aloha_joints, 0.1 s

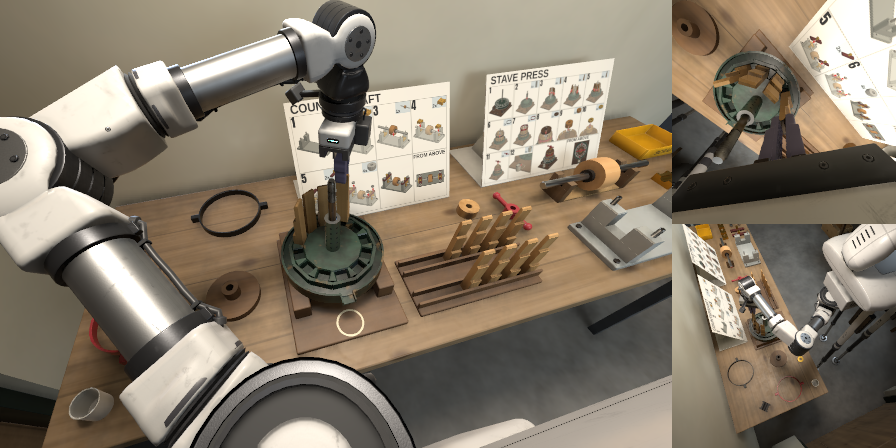R joints -41 110 74 111 66 96 -134, 643 -141 1074, 0 -1 -100, 87 -50 0, 7. Torso joints 629. Base. Camera 244 -20 1417, 63 -17 -76, -26 -96 0
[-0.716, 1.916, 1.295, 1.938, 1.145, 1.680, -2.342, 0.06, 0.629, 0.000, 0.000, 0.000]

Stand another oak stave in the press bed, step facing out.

[-0.719, 1.916, 1.298, 1.942, 1.147, 1.679, -2.340, 0.00, 0.629, 0.000, 0.000, 0.000]
